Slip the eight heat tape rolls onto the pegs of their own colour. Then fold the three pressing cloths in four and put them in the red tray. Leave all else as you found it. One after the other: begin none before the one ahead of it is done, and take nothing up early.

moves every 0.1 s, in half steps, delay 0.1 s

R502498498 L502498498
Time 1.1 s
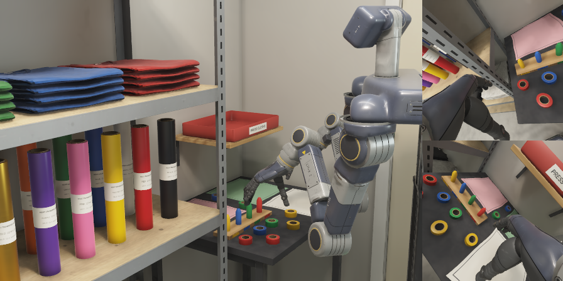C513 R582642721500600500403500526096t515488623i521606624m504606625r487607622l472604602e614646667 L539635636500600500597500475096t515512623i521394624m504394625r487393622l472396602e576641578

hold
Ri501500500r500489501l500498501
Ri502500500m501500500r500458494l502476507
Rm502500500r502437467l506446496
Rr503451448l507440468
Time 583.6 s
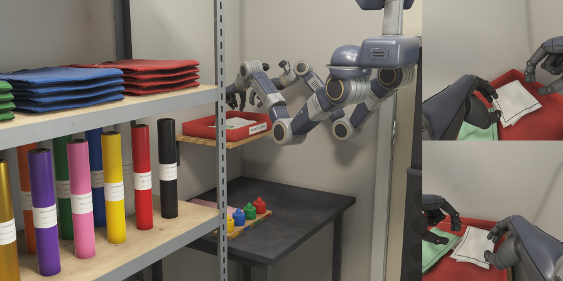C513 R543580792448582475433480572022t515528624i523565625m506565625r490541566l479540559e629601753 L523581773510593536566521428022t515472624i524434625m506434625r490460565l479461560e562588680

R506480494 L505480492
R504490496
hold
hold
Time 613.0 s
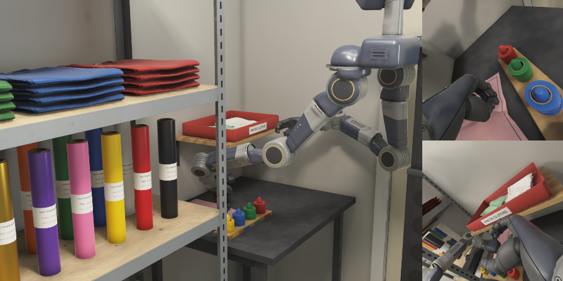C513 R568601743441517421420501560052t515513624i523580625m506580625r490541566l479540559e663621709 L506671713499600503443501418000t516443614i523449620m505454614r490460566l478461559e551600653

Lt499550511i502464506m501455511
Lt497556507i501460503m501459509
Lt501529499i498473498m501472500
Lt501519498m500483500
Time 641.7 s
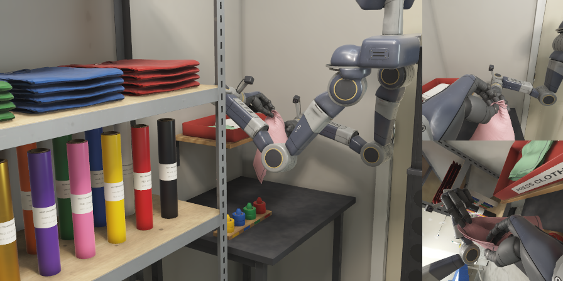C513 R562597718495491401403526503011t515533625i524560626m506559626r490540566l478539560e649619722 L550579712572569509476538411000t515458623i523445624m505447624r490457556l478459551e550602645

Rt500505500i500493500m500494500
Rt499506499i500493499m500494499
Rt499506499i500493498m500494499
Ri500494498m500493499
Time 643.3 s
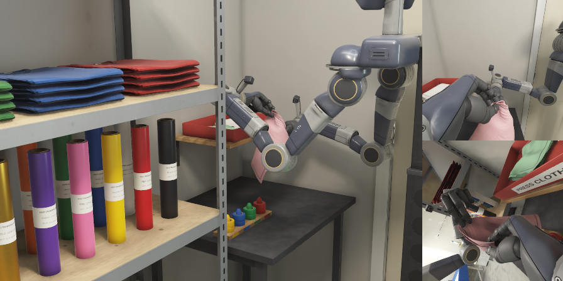C513 R562597718495491401403526503000t514538625i523549625m504550626r490541558l478541553e649619722 L550579712572569509476538411000t515458623i523445624m505447624r490457556l478459551e550602645

Rr500501499l500501499
Rl500501499
Rr499501499
R504496502504504502500r499501499 L502498500500496500500
R504490504510508501500 L502498500500490498500e499504484
R506486508516510501500 L502498500500486496500
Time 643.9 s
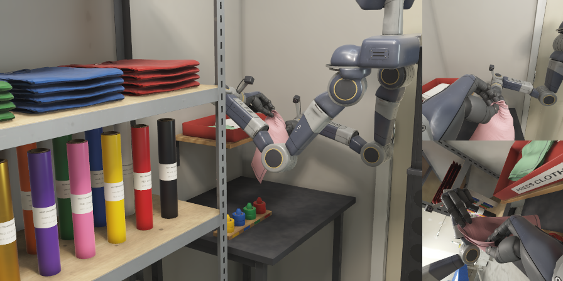C513 R563596719493494400403525505000t514538625i523549625m504550626r490542556l478542551e650620722 L550579712572569511478538410000t515458623i523445624m505447624r490457556l478459551e550603643

R508482507520512501500 L500496502500482496500e505510480
R509482511522514501500 L500496502498480496500
R509482513522516501500 L502498502498480494500
R509482511522516503500 L502498502500480494500
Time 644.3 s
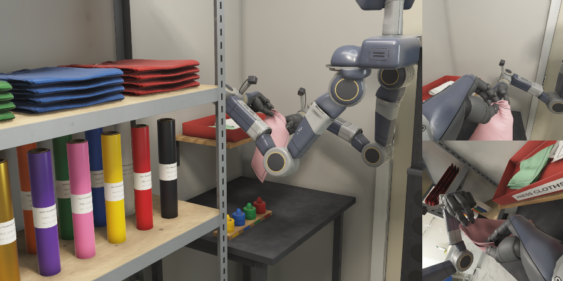C513 R563593721483509402405523518000t514538625i523549625m504550626r490543556l478542551e651620722 L550579713572567520491537407000t515458623i523445624m505447624r490457556l478459551e553606640

R509482511522514503500 L500498502500480494500
R507482510522514501500 L500498502498482496500
R507482510522514501500 L502498504498482496500
R507482510522514501500 L504498502498480494500
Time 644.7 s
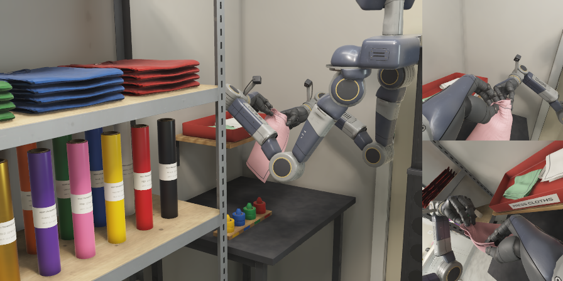C513 R564590724472525407407518533000t515538625i523549625m504550626r490543556l478542551e651620722 L549579714571564529506536407000t515458623i523445624m505447624r490457556l478459551e556609638

R507482512522514503500 L502496502500480494500
R507482510522514503500 L502496502500480496500
R507482510522514501500 L502498502498480496500
R506482508522514501500 L502498502498480494500
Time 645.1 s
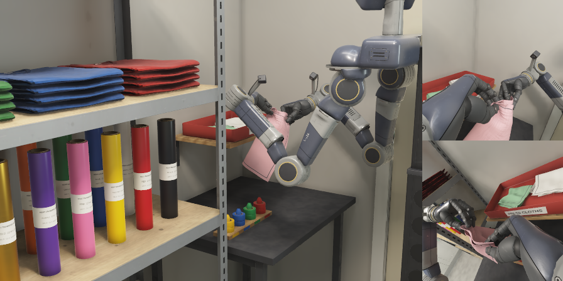C513 R565587727462539416411511545000t515538625i523549625m504550626r490543556l478542551e650620722 L549578715568562539522534409000t515458623i523445624m505447624r490457556l478459551e561612636

R504482508522514501500 L502498502500482494500
R504480508520514503500 L504498502500482496500
R504480508522514503500 L504496504498480496500
R504482508522516501500 L504496502498480494500
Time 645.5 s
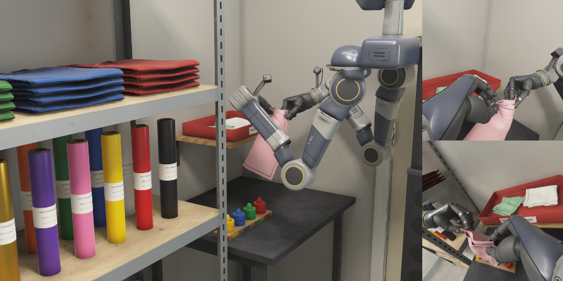C513 R565584729453552428417502555000t515538625i523549625m504550626r490543556l478542551e649620723 L549578716564559548536532412000t515458623i523445624m505447624r490457556l478459551e565614635

R504482508522516501500 L502496502498482494500
R504482506522514503500 L500498502498480496500
R502482506522514503500 L502500502500480496500
R502482508522514501500 L502500502500482494500
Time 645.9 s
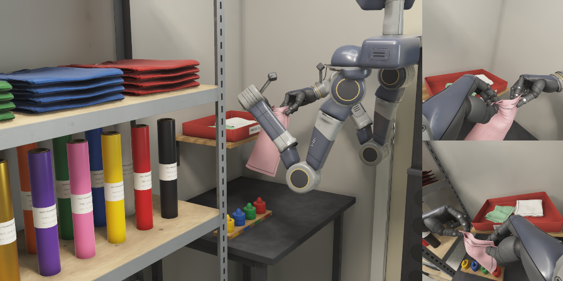C513 R566581732446562444424491564000t515538625i523549625m504550626r490543556l478542551e647619724 L549577718559558557550529418000t515458623i523445624m505447624r490457556l478459551e570616634

R504482506522514501500 L502498502498482494500
R504484506520514501500 L502498502498482496500
R504486506518512501500 L504498502498484496500
R504488506514508501500 L504498502500488498500
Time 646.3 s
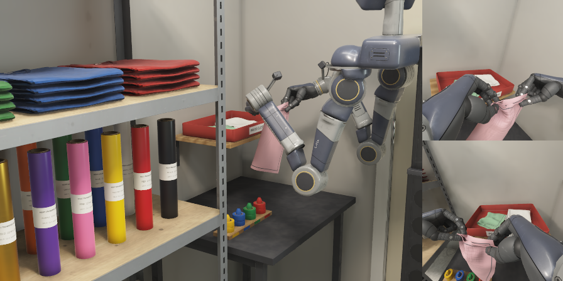C513 R566577734440570460431481570000t515538625i523549625m504550626r490543556l478542551e645618726 L549577718553556563562526426000t515458623i523445624m505447624r490457556l478459551e573617634

R504492504510506501500 L504498500500492498500
R502496502
L502498498500498500500
hold
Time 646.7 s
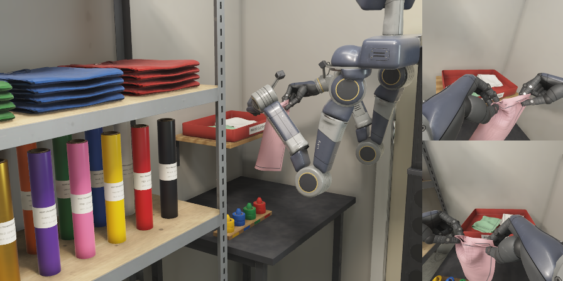C513 R566576735439572467433476571000t515538625i523549625m504550626r490543556l478542551e644618726 L549577719551556566566525429000t515458623i523445624m505447624r490457556l478459551e575618633

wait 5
L502500500
hold
hold
hold
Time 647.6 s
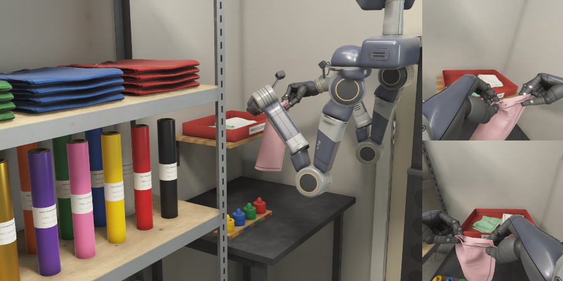C513 R566576735439572466433476571000t515538625i523549625m504550626r490543556l478542551e644618726 L549577719550556566566525429000t515458623i523445624m505447624r490457556l478459551e575618633

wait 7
R502488502504502500500 L502490502
R502480506506502502500 L502482506504500502500
R503472510508500504500 L503476510506502502500
R505468512510502503500 L501472514506502502500
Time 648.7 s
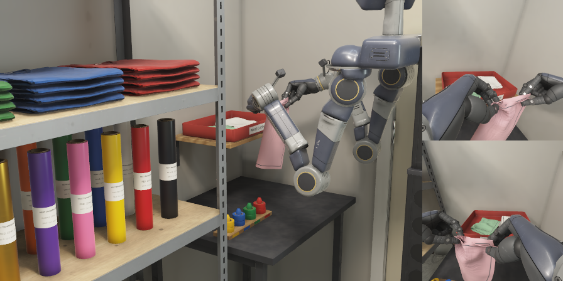C513 R566573737438572470434473570000t515538625i523549625m504550626r490543556l478542551e641617729 L549574720550554567565527429000t515458623i523445624m505447624r490457556l478459551e573617634

R507464514510502505500 L501468516506502502500
R505464514510502505500 L501468514508500502500
R505464514510502503500 L499464514508500502500
R503462512510502503500 L499464514508502502500
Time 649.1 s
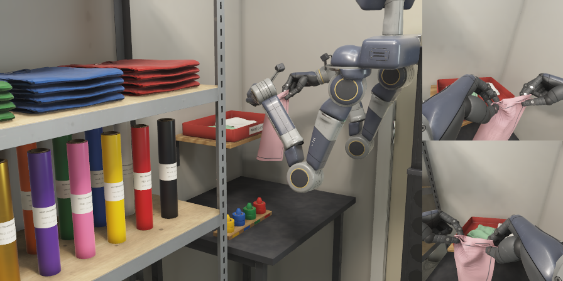C513 R566565740435572476436465569000t515538625i523549625m504550626r490543556l478542551e635613734 L549567724550551570565531430000t515458623i523445624m505447624r490457556l478459551e568615637

R503464512510502505500 L499466514508502502500
R503464514512502505500 L501466514508500502500
R505464514512502505500 L503466516506500502500
R505464514510502505500 L505466516506502502500
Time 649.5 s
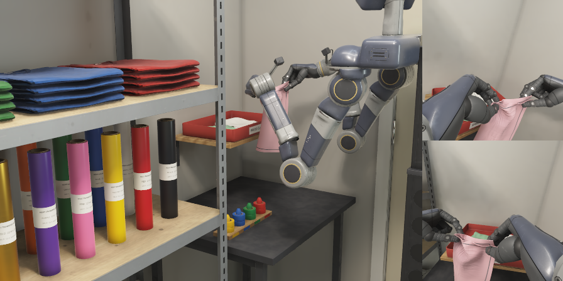C513 R567557744432572484439457566000t515538625i523549625m504550626r490543556l478542551e629609740 L549559728550548572564535431000t515458623i523445624m505447624r490457556l478459551e563612640

R503466512510502503500 L505464516508502502500
R501466512510502503500 L503464516508502502500
R501464514510502505500 L503464516506500502500
R503464514510502505500 L503462514506500502500
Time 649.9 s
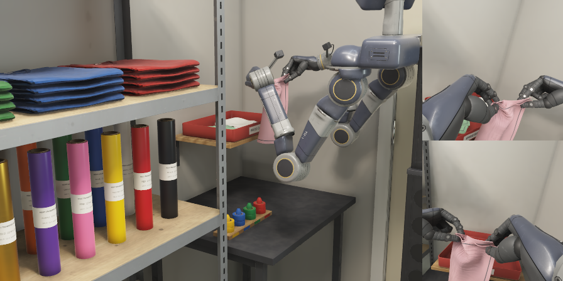C513 R566550747430571490441451564000t515538625i523549625m504550626r490543556l478542551e624604745 L549552732551545573562539433000t515458623i523445624m505447624r490457556l478459551e558609644

R505464512510500505500 L505464512506500502500
R505462512508500505500 L507466512506500502500e479482509
R505462512508500507500 L507466512504500504500
R505462512508500507500e495480522 L505466512504500504500
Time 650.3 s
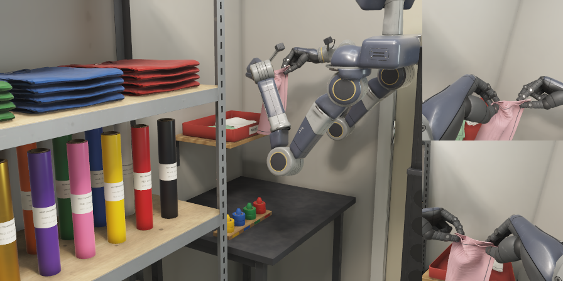C513 R567542750427568495443444560000t515538625i523549625m504550626r490543556l478542551e621598749 L550544735550543575561543434000t515458622i523445624m505447624r490457556l478459551e554604647

R507462514508500507500e495480522 L507468514504500504500
R507464514508500507500e495482518 L507466514504500504500
R507466514509500509500 L507466514504500504500
R507464512507500510500 L505466514504500504500
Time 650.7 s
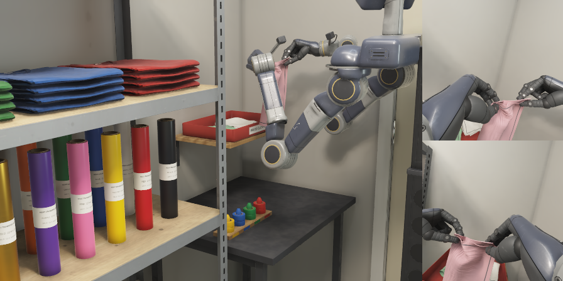C513 R568534754423564499447437556000t515538625i523549625m504550626r490543556l478542551e620594754 L551537738549542576560547435000t515458623i523445624m505447624r490457556l478459551e550600651

R509464511506500508500 L503468514
R507468512508500507500 L501470516504500502500
R501474516506500506500 L497474520504500504500
R495478522504500506500 L491478525
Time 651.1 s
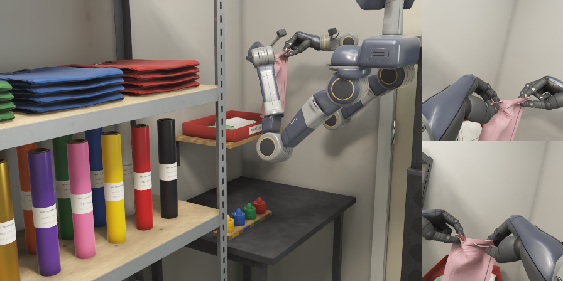C513 R568527757420560502450432553000t515538625i523549625m504550626r490543556l478542551e619591757 L550531742549541577559550436000t515458623i523445624m505447624r490457556l478459551e547595655

R488484529504500504500 L488486527
R484494531 L486492527
R482498531502502502500 L482496527502500500500
R480502529 L480498527
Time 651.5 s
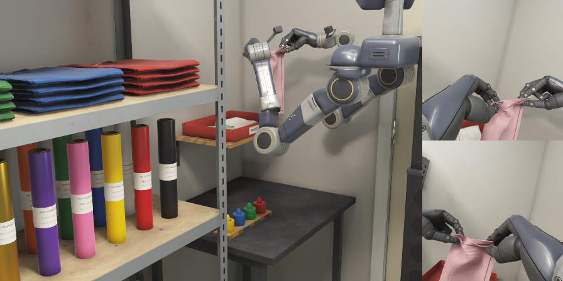C513 R565526764419559504451430552000t515538625i523549625m504550626r490543556l478542551e620591757 L547529749549541577559550436000t515458622i523445624m505447624r490457556l478459551e546592659

R478500529500500502500 L480498527
R478498529 L480498527
R478498529 L480498525
R480498529 L480500525
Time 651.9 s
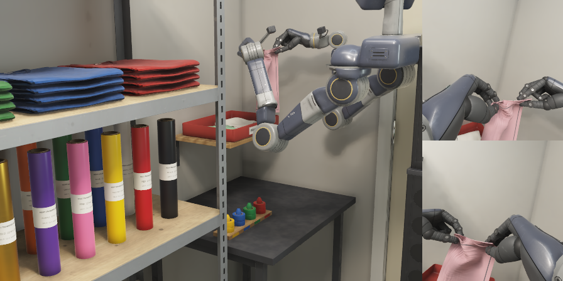C513 R559526771419559504451430552000t515538625i523549625m504550626r490543556l478542551e621592757 L542529756549541577559550436000t515458622i523445624m505447624r490457556l478459551e545589661

R482498527 L481500523
R485498521 L483502521
R491498515 L487500515
R493500510 L493498510
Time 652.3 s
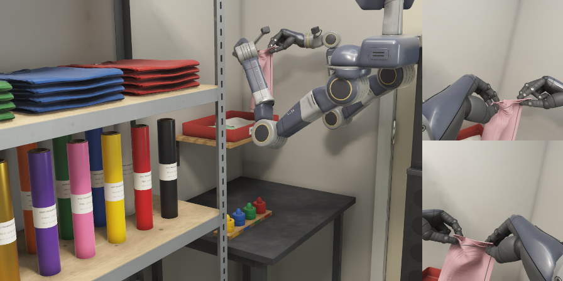C513 R556526777419559504451430552000t515538625i523549625m504550626r490543556l478542551e621591758 L538529761549541577559550436000t515458622i523445624m505447624r490457556l478459551e544587663

hold
hold
R502498498
R502498498
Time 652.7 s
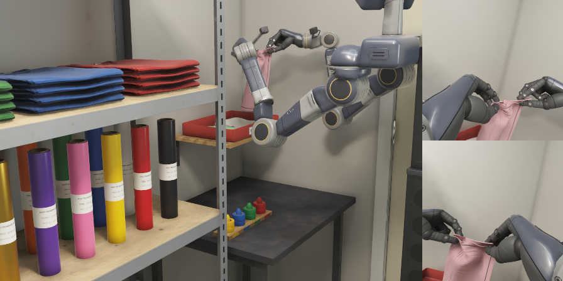C513 R555526778419558504451429552000t515538625i523549625m504550626r490543556l478542551e621591758 L538529762549541577559550437000t515458622i523445624m505447624r490457556l478459551e544587664

hold
hold
hold
R502496496
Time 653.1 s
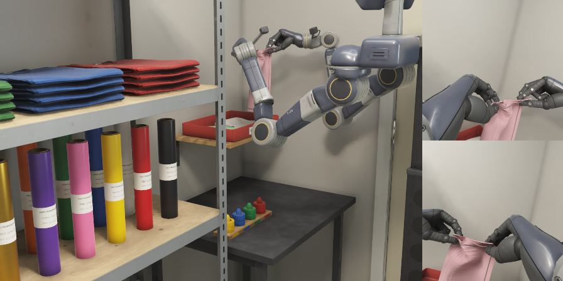C513 R555526778419558504451429552000t515538625i523549625m504550626r490543556l478542551e621591758 L538529762549541577559550437000t515458622i523445624m505447624r490457556l478459551e544587664

hold
hold
hold
hold
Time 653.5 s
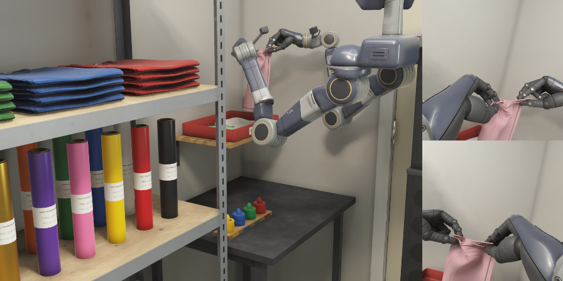C513 R555526777419558504451429552000t515538625i523549625m504550626r490543556l478542551e621591758 L538529762549541577559550437000t515458622i523445624m505447624r490457556l478459551e544587664

hold
hold
hold
hold
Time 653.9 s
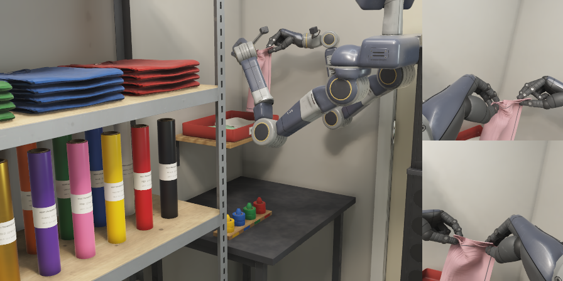C513 R555526777419558504451429552000t515538625i523549625m504550626r490543556l478542551e621591758 L538529762549541577559550437000t515458622i523445624m505447624r490457556l478459551e544587664

hold
hold
hold
hold
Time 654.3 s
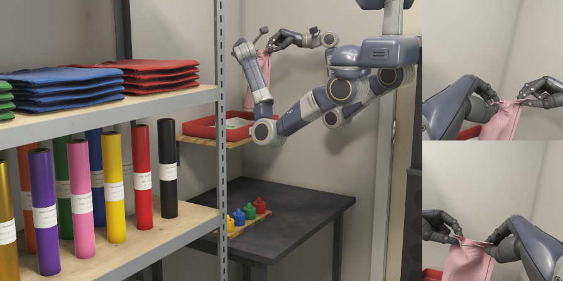C513 R555526777419558504451429552000t515538625i523549625m504550626r490543556l478542551e621591758 L538529762549541577559550437000t515458622i523445624m505447624r490457556l478459551e544587664

hold
hold
hold
hold
